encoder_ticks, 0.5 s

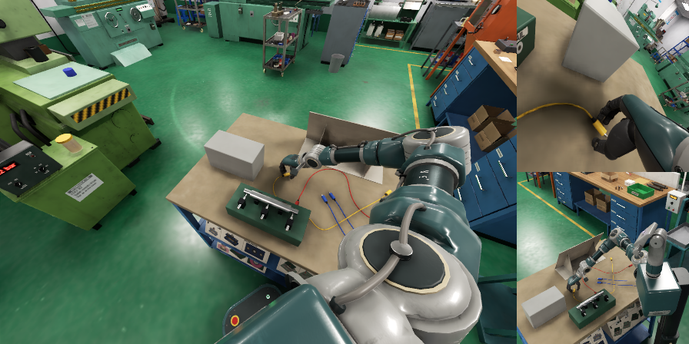R joints 63 76 -105 87 73 -14 13, 487 -420 16, -1 -1 -100, 98 19 -2, 32, tips 15 24 125, 24 70 125, 6 70 125, -10 40 60, -21 40 55. Torso joints 825. Base. Head -30 52. Camera 118 -44 689, 53 -30 -79, -50 -87 0
2770,2909,856,3038,2882,1894,2198,32,15,24,125,24,70,125,6,70,125,-10,40,60,-21,40,55,825,0,0,2048,1707,2640

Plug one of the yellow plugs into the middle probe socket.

2782,2921,861,3052,2889,1872,2200,33,15,23,124,24,71,126,6,70,125,-10,40,65,-22,40,59,825,0,0,2048,1709,2640
